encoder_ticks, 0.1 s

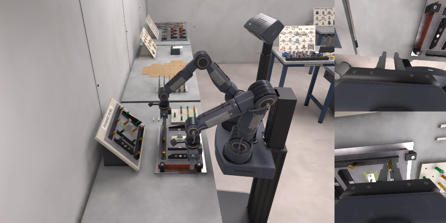R joints -26 47 -23 91 -4 48 5, 511 -127 963, 0 0 -100, 13 -99 0, 15. L joints -14 -5 -32 120 -26 60 1, 299 356 1074, 0 0 -100, 13 -99 0, 22. Torso joints 590. Base. Camera 255 1279 1966, 14 -83 -54, -99 -15 -3
1748,2584,1783,3078,2004,2596,2101,15,1892,1988,1679,3419,1757,2729,2057,22,590,0,0,2048

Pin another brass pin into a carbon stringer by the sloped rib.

1754,2594,1785,3084,2005,2579,2101,0,1892,1988,1679,3419,1757,2729,2057,22,590,0,0,2048
